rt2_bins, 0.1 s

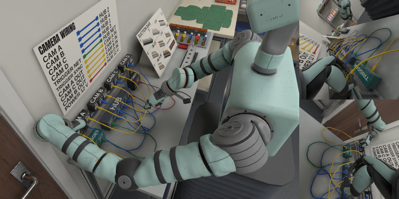R 345 -6 169, 26 -26 -93, 70 71 0, 10, tips 14 23 91, 14 55 92, 5 36 63. L 566 215 138, 11 -2 -99, 11 99 0, 0, tips 17 -32 90, 16 -47 91, 5 -37 53. Base. Camera 151 555 829, 24 -65 -72, -94 -35 0

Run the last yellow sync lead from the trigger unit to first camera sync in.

0 128 128 128 128 128 128 222 128 128 128 128 128 128 128 128 128 130 128 128 128 125 128 254 128 128 128 128 128 128 128 128 128 128 128 128
